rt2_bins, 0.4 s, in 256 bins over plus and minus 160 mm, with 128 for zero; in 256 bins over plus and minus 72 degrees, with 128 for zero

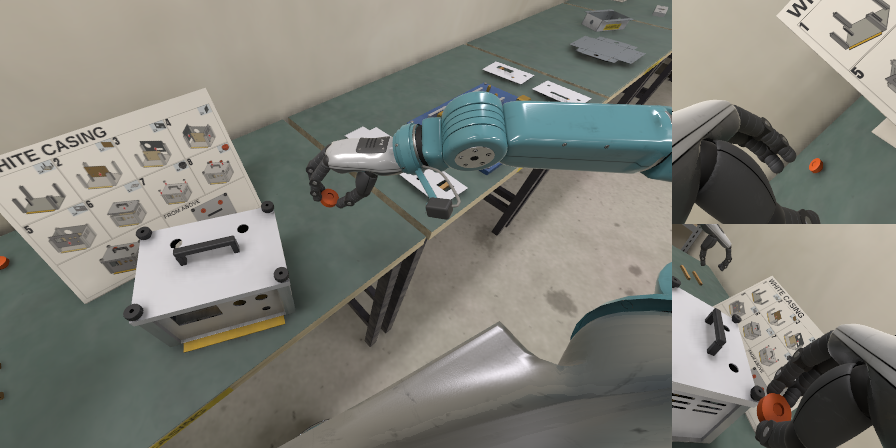R 411 -177 1089, 26 27 -93, 63 68 38, 22, tips 15 28 124, 24 65 126, 6 66 124. L 559 424 1005, 35 6 -94, -93 -14 -35, 48, tips 15 -16 124, 24 -78 125, 7 -79 126. Base. Head -26 51. Camera 108 -37 1436, 56 -28 -78, -45 -90 0

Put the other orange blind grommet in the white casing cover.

0 128 128 128 128 128 128 234 128 128 128 128 128 128 128 128 128 128 128 128 128 128 128 128 128 128 128 128 128 128 128 128 128 176 188 120 128 128
